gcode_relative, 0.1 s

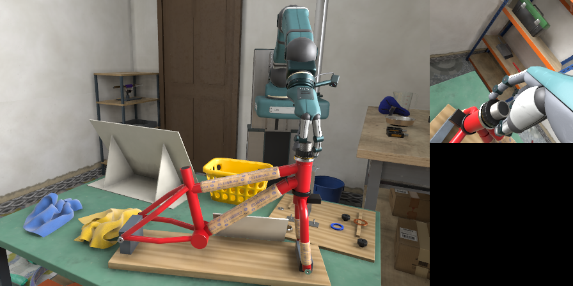R 794 -47 1049, 0 0 -100, 100 -9 0, 14, tips -3 26 125, 33 65 125, 6 45 71. Base. Camera 1470 -212 1234, -97 -6 -26, -6 100 2

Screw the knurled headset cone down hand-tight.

G91 G1 X0.0 Y0.0 Z0.0 A0.0 B0.0 C0.0 S1.0
M100 (thumb) 1.3 -0.4 -0.2
M100 (index) -1.6 1.0 0.1
